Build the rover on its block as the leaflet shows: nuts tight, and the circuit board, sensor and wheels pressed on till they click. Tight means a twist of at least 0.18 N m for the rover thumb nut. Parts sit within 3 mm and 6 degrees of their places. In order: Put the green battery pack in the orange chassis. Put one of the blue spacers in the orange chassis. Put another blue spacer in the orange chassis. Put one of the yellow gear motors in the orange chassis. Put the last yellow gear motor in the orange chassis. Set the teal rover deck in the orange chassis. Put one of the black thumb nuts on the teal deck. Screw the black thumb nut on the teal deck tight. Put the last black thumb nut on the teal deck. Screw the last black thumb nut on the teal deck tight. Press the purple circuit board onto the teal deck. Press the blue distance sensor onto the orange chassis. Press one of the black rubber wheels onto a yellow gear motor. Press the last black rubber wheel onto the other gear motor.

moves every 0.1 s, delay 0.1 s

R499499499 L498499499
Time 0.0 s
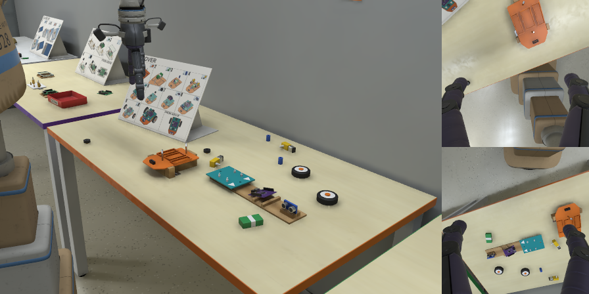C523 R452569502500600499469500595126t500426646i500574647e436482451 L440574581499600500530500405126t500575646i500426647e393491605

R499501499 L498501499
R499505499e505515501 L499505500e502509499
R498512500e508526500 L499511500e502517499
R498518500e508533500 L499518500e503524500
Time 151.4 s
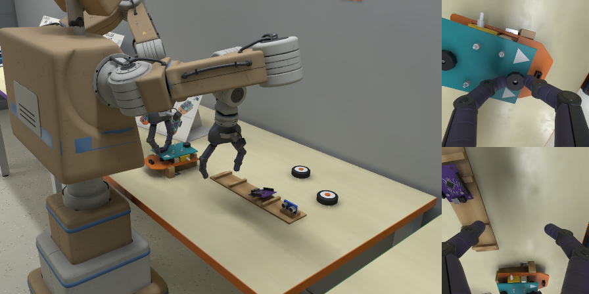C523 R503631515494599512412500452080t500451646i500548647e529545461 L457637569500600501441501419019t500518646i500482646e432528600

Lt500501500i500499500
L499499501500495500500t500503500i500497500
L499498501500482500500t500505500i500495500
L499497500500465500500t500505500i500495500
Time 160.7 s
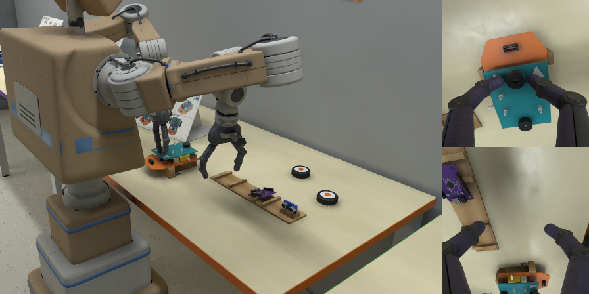C523 R503631515494599512412500452080t500451646i500548647e529545461 L457636567501600500447500585031t500524646i500476646e433544610

L499500500500441500500
L499501500500445500500
L499500500500467500500
L498500500500487500500
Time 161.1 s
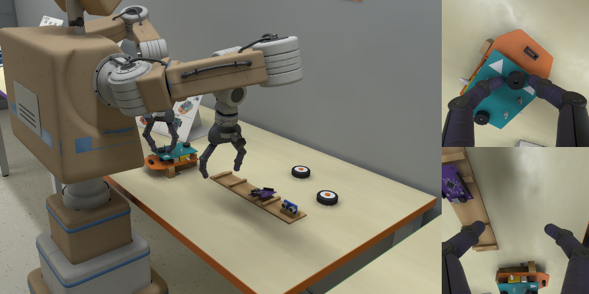C523 R503631515494599512412500452080t500451646i500548647e529545461 L458637568500600500402500518031t500524646i500476646e434545610

hold
hold
L498498500500501499500t500493500i500505501
L498498500500503499500t500498499i500501500
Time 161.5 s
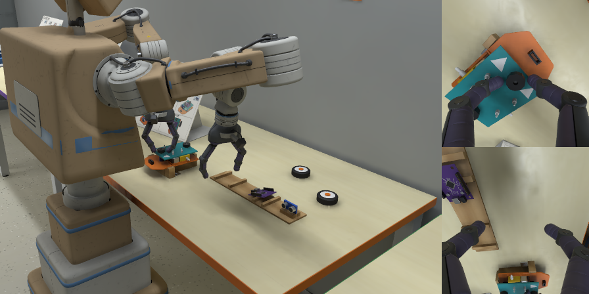C523 R503631515494599512412500452080t500451646i500548647e529545461 L458637568500600500400500506031t500524646i500476646e434546611

L498498500500509500500t500494498i500507498
L499499500500517500500t500495500i500505500e500496498
L499499500500533500500t500497501i500503501
L499499500500548500500t500500499i500501500
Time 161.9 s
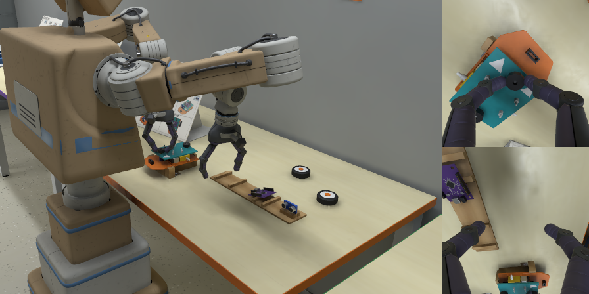C523 R503631515494599512412500452080t500451646i500548647e529545461 L457637568501600500402501519021t500519646i500481646e434545610

L499499500500555500500t500496498i500507497e499491498
L499499501500558500500t500492496i500512494
L499499501500559500500t500491497i500512495
L499499500500558500500t500490497i500513496e500491495
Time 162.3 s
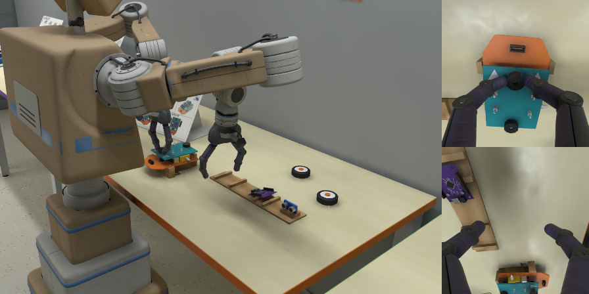C523 R503631515494599512412500452080t500451646i500548647e529545461 L457637567501600500443500582020t500519645i500482646e433541609

L498499500500558500500t500491497
L498499500500559500500
L499499499500558500500e500491493
L499499499500558500500
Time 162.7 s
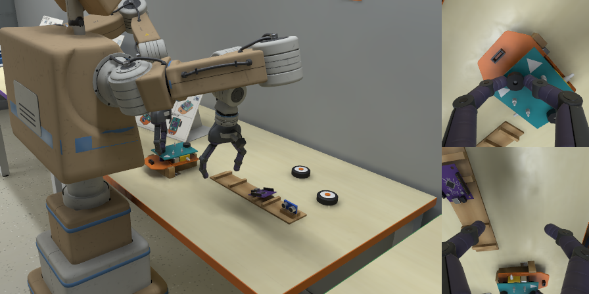C523 R503631515494599512412500452080t500451646i500548647e529545461 L456637567500600500513500599019t500518645i500482646e433538607

L498499499500558500500
L498499500500558500500e499491494
L499499500500558500500
L499499500500559500500
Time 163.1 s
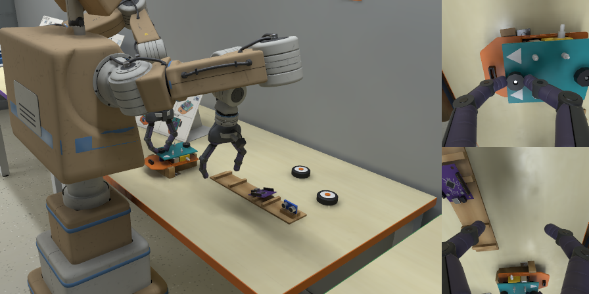C523 R503631515494599512412500452080t500451646i500548647e529545461 L455637567500600500589501546019t500518645i500482646e433534604

L499499500500558500500e499491493
L498499500499557500500
L498499500500558500500
L498499500500559500500
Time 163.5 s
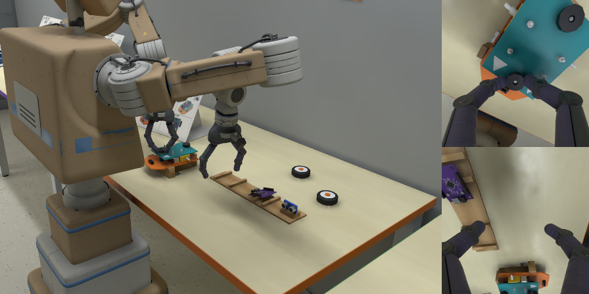C523 R503631515494599512412500452080t500451646i500548647e529545461 L455637568499600500593501463019t500518645i500482646e433530601

L499499500500558500500e500498498
L499499500499558500500
L499499500499558500500e500502503
L498499500500558499500
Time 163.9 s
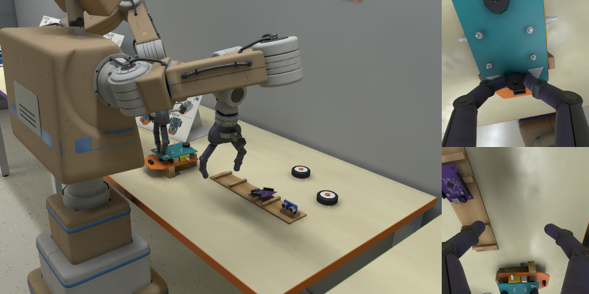C523 R503631515494599512412500452080t500451646i500548647e529545461 L456637569499600500533501406019t500518645i500482646e432528599

L498499500500558499500e500501501
L499499500500557500500e500502503
L499499500500558500500
L499499501500555500500t500493498i500510497
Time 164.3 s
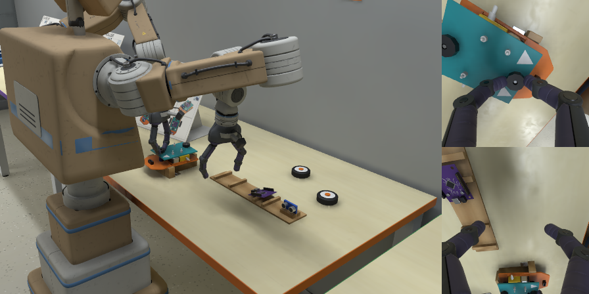C523 R503631515494599512412500452080t500451646i500548647e529545461 L457637569500600501451501413019t500518645i500482646e432528600

L499499501500535500500t500498499i500503499
Lt500501500i500499500
L499498500500494500500t500503500i500497500
L499498500500481500500t500504500i500496500
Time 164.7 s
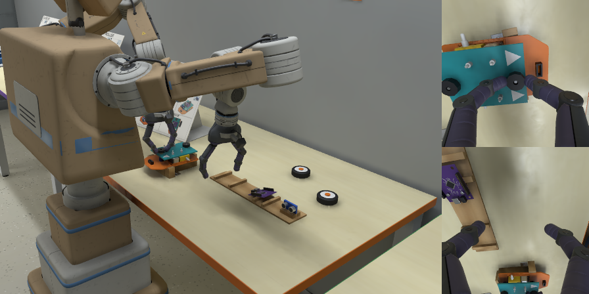C523 R503631515494599512412500452080t500451646i500548647e529545461 L457637568500600501413500450021t500520646i500482646e432527598

L498497500500464500500
L498497500500450500500i500497500
L498498500500443500500t500501500i500498500
L499499500500442500500i500498500e502508506
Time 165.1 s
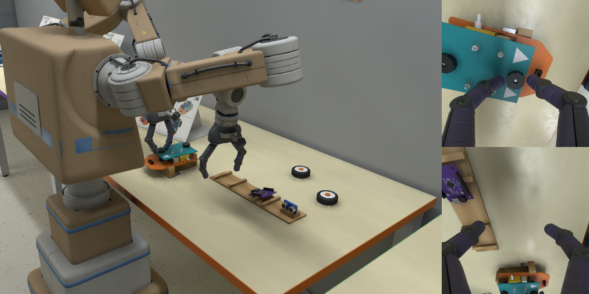C523 R503631515494599512412500452080t500451646i500548647e529545461 L457637569500600501446500416029t500523646i500478646e432529601

L499499500500441499500t500501500
L499499500501442500500
L499499500500443500500
L499499500500442500500
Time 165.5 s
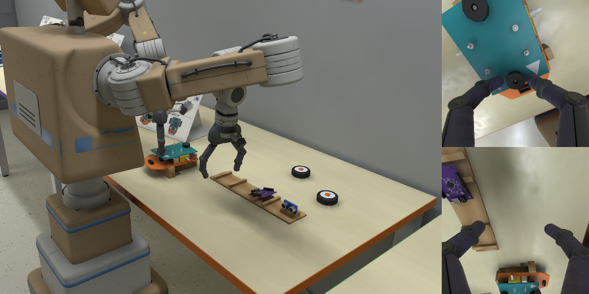C523 R503631515494599512412500452080t500451646i500548647e529545461 L456637569499600500529500404032t500524646i500476646e433532603

L498499500500443500500e501508504
L498499500501441500500
L498499500500441500500
L499499500500443500500
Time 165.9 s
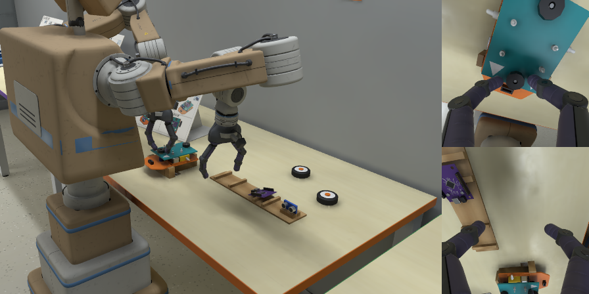C523 R503631515494599512412500452080t500451646i500548647e529545461 L455637568499600500591501459032t500525646i500476646e433536606

L499499500500442500500
L499499500501443500500e501507504
L498499500500441500500
L499499500500441500500
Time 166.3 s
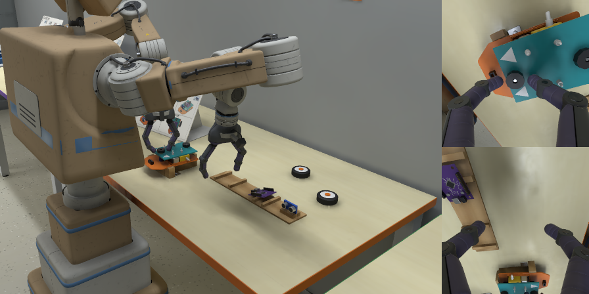C523 R503631515494599512412500452080t500451646i500548647e529545461 L455637567499600499591501541032t500525646i500476646e433540608

L498499501500441500500
L498499500500443500500e500507504
L498499500500443500500e500498498
L499499500500442500500
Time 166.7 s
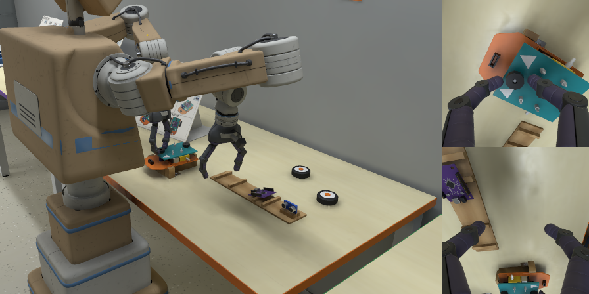C523 R503631515494599512412500452080t500451646i500548647e529545461 L456637567500600499529501596032t500525646i500476646e433544610

L499498500500443500500e500504501
L499499500500442500500e500498499
L499499500500443500500
L498500500500443500500e500503502
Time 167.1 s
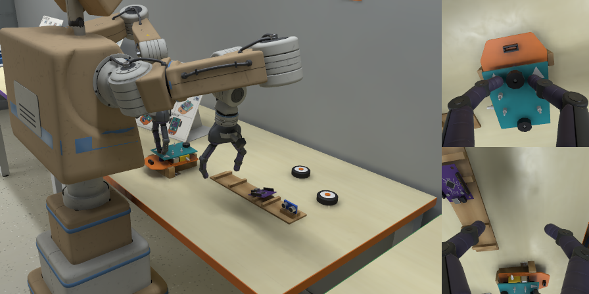C523 R503631515494599512412500452080t500451646i500548647e529545461 L457637567500600500446500584032t500525646i500476646e433543610

L498501500500442500500
L499501500500446500500e501506500
L499500500500466500500
hold
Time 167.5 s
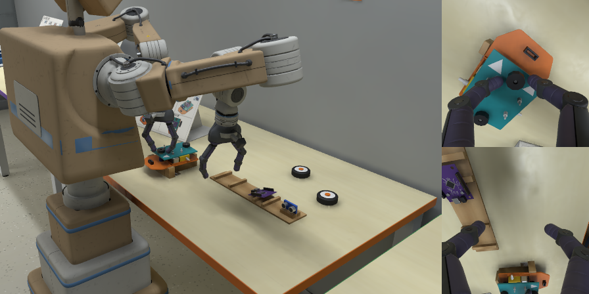C523 R503631515494599512412500452080t500451646i500548647e529545461 L457637568500600500401500517032t500525646i500476646e434545611

hold
hold
L498499500t500489500i500511500
L498498499500503499500t500498499i500504499
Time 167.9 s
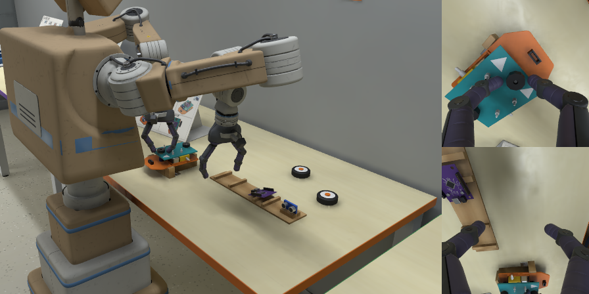C523 R503631515494599512412500452080t500451646i500548647e529545461 L457637568500600500400500507031t500524646i500476646e434545611

L498498499500508499500t500498500i500503500
L498499500500516500500t500498499i500503499
L498499500500533500500t500493499i500509498e499493499
L499499500500549500500t500491497i500514495
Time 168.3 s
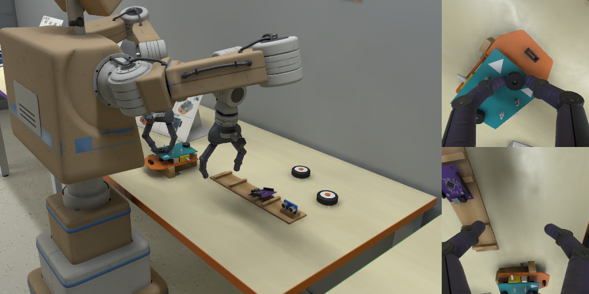C523 R503631515494599512412500452080t500451646i500548647e529545461 L457637567501600500403500524022t500519645i500481646e434545610

L499499500500557500500t500491497i500515495
L499499500500558500500t500491497
L499499500500559500500e500490495
L498499500500558500500i500513495
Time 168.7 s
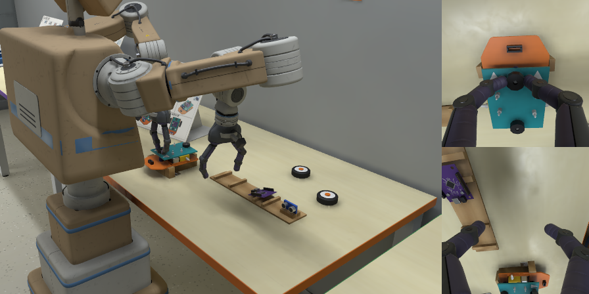C523 R503631515494599512412500452080t500451646i500548647e529545461 L457637567501600500452501588019t500518645i500482646e433542609

L498499500500558500500
L498499500500558500500e499490495
L499499500500558500500
L499499500500558500500
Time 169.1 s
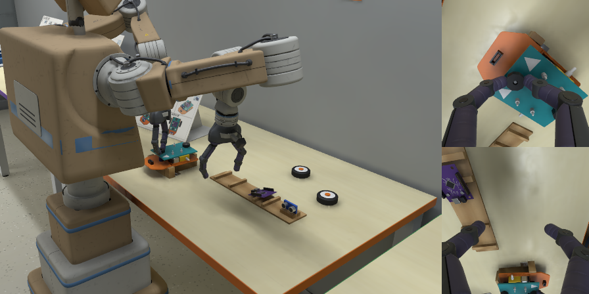C523 R503631515494599512412500452080t500451646i500548647e529545461 L456637567500600499535501594019t500518645i500482646e433537607

L499499500500557500500
L499499500500558500500e500491492
L499499500500558500500
L498499500500559500500
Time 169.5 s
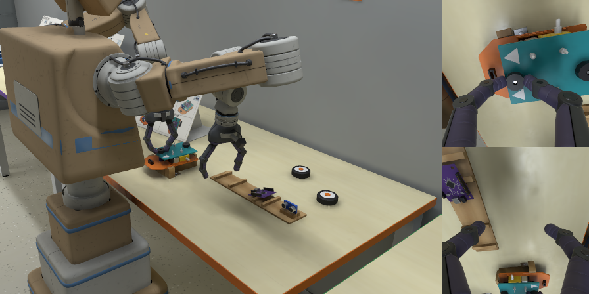C523 R503631515494599512412500452080t500451646i500548647e529545461 L455637567499600500593501536019t500518645i500482646e433534604

L498499500500559500500e499491493
L498499500500558500500
L498499500500558500500
L499499500499558500500e499497499
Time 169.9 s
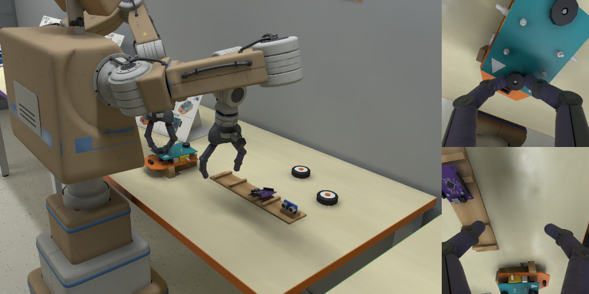C523 R503631515494599512412500452080t500451646i500548647e529545461 L455637568499600501588501453019t500518645i500482646e433530600

L499499500499559500500
L499499500500558499500e500499499
L499499500500558499500e500502502
L499499500500558500500
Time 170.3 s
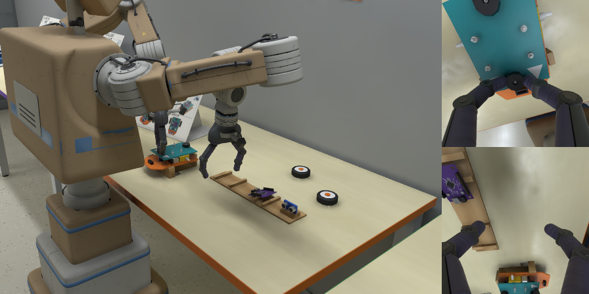C523 R503631515494599512412500452080t500451646i500548647e529545461 L456637569500600501522501402019t500518645i500482646e432528599

L499499500500557500500e500501502
L499499500500558500500
L499499500500559500500
L499499500500555500500t500493498i500510497
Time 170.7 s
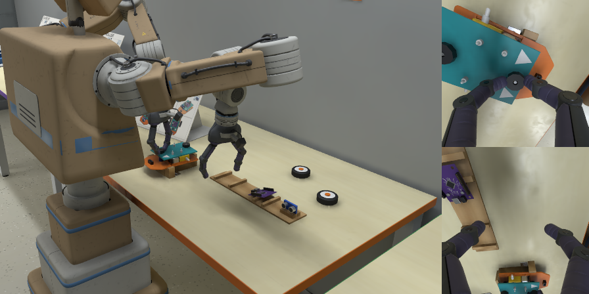C523 R503631515494599512412500452080t500451646i500548647e529545461 L457638568500600501441501419019t500518645i500482646e432528599

L499499500500536500500t500498499i500503499
Lt500501500i500499500
L499498500500494500500t500503500i500497500
L498497500500481500500t500504500i500496500
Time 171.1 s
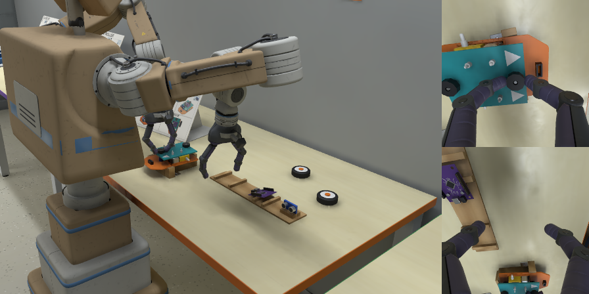C523 R503631515494599512412500452080t500451646i500548647e529545461 L457637568500600501414500449022t500520646i500481646e432526597

L498497500500465500500
L498498500500451500500t500502500i500497500
L499499500500444499500t500501500
L499499500500442499500t500501500
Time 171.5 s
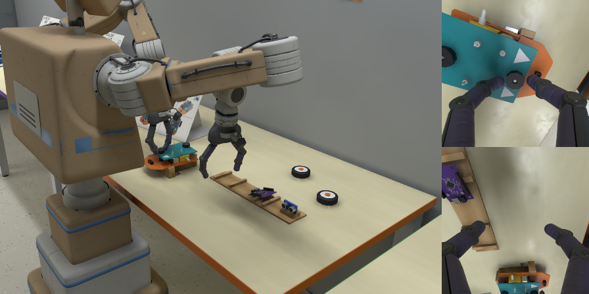C523 R503631515494599512412500452080t500451646i500548647e529545461 L456637569500600501455500411029t500523646i500477646e432528600

L499499500500444500500i500499500
L499499500500443500500t500501500
L498498500500443500500e501507505
L498499500500443500500
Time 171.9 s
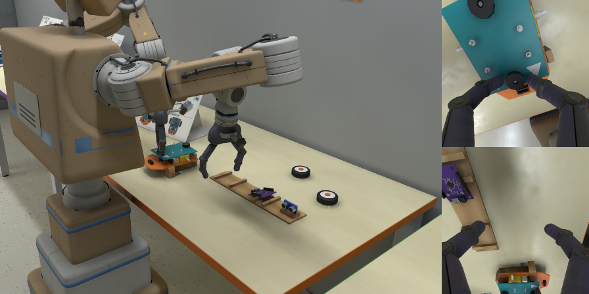C523 R503631515494599512412500452080t500451646i500548647e529545461 L456637569499600500536500407031t500524646i500476646e433532603

L498499500500443500500
L499499500500443500500
L499499500500444500500
L498499500501443500500
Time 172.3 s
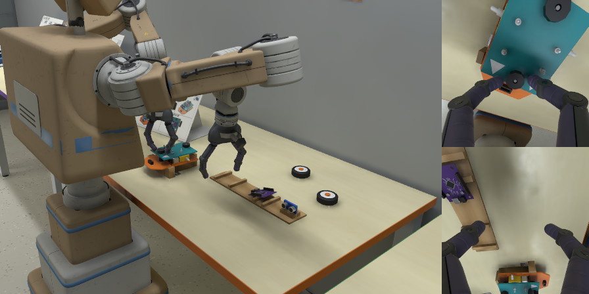C523 R503631515494599512412500452080t500451646i500548647e529545461 L455637568499600499589500455032t500525646i500476646e433536606

L498499500501444500500e501507503
L499499500500443500500
L499499500500443500500
L499499500500444500500
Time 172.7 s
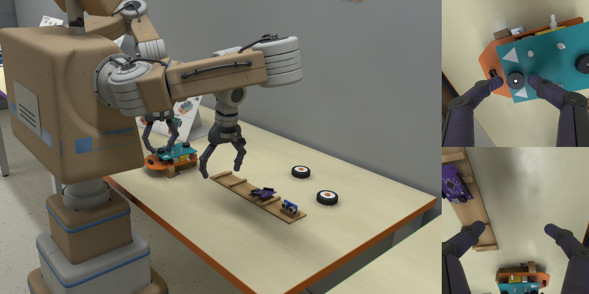C523 R503631515494599512412500452080t500451646i500548647e529545461 L455637567500600499589501546032t500525646i500476646e433540608

L499499500500443500500e500507505
L499499500500443500500
L498499500500443500500
L498499500500442500500e500499499
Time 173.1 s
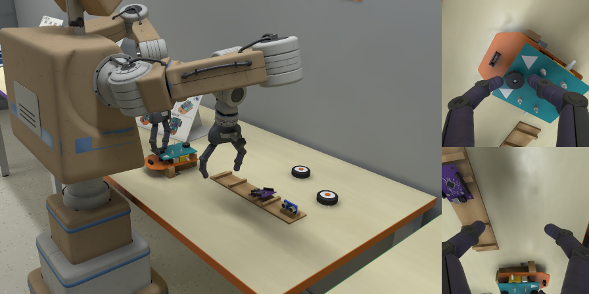C523 R503631515494599512412500452080t500451646i500548647e529545461 L456637566500600499525501597032t500525646i500476646e433543610

L499499500500442500500
L499499500500443500500
L498501500500443500500e500500500
L498501500500447500500
